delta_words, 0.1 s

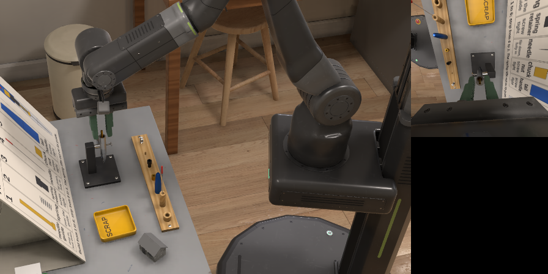R -183 1062 1132, 0 100 0, -95 0 -32, 20. Camera 1991, 3 69 73, 100 -5 0

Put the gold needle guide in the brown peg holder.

R left 1 up 1 close 20
